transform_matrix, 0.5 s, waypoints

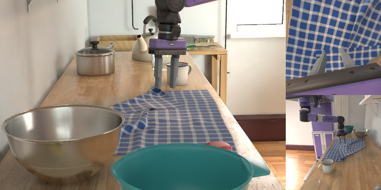R 523 507 84, -7 7 -100, -44 89 9, 42. Camera -946 603 424, 97 -2 -25, -2 -100 -2
matrix: -0.897 -0.437 -0.068 0.523 -0.441 0.895 0.067 0.507 0.031 0.090 -0.995 0.084; gripper: 0.042

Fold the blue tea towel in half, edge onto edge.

matrix: -0.960 -0.281 0.000 0.576 -0.281 0.960 0.007 0.466 -0.002 0.006 -1.000 0.027
